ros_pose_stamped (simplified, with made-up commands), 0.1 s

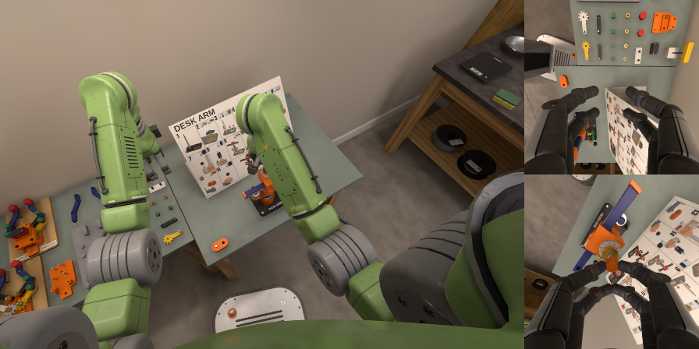R 489 -108 257, 22 -14 -97, 54 84 0, 12, tips 19 -13 147, 18 15 146, -18 6 143, -18 -5 143. L 515 202 274, 1 0 -100, 95 32 0, 37, tips 19 27 146, 18 -26 146, -18 -26 146, -18 26 146. Base. Camera 98 -12 873, 48 -9 -87, -19 -98 0
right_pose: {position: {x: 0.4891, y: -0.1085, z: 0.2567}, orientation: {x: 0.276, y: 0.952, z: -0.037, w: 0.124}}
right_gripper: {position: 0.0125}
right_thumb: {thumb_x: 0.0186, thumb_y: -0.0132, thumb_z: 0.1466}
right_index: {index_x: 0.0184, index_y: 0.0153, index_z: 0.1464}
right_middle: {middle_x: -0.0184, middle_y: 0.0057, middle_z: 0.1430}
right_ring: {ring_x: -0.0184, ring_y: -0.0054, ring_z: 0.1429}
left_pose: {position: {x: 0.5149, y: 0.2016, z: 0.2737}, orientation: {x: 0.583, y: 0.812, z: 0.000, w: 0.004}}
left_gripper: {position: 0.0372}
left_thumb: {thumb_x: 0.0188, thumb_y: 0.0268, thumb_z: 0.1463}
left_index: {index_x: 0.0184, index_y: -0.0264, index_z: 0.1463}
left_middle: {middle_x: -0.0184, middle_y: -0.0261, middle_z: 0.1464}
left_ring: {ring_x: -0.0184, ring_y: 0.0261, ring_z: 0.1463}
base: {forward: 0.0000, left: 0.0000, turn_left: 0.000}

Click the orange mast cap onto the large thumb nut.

right_pose: {position: {x: 0.4892, y: -0.1089, z: 0.2540}, orientation: {x: 0.276, y: 0.952, z: -0.037, w: 0.124}}
right_gripper: {position: 0.0000}
right_thumb: {thumb_x: 0.0185, thumb_y: 0.0016, thumb_z: 0.1400}
right_index: {index_x: 0.0184, index_y: -0.0069, index_z: 0.1364}
right_middle: {middle_x: -0.0184, middle_y: -0.0058, middle_z: 0.1370}
right_ring: {ring_x: -0.0184, ring_y: 0.0062, ring_z: 0.1371}
left_pose: {position: {x: 0.5150, y: 0.2018, z: 0.2737}, orientation: {x: 0.583, y: 0.812, z: 0.000, w: 0.003}}
left_gripper: {position: 0.0374}
left_thumb: {thumb_x: 0.0185, thumb_y: 0.0268, thumb_z: 0.1462}
left_index: {index_x: 0.0184, index_y: -0.0261, index_z: 0.1463}
left_middle: {middle_x: -0.0184, middle_y: -0.0263, middle_z: 0.1464}
left_ring: {ring_x: -0.0184, ring_y: 0.0257, ring_z: 0.1463}
base: {forward: 0.0000, left: 0.0001, turn_left: 0.000}
